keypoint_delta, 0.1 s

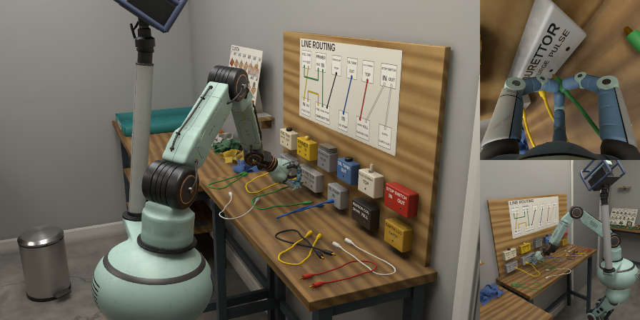R 207 668 1843, 68 63 38, -55 78 -30, 8, tips 0 -9 131, 13 5 132, -11 5 132. Base. Camera 714, -1 29 96, 100 2 0

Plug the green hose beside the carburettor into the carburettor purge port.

R507496502494509494502496499t500501500i487497491m514498490 B500500500
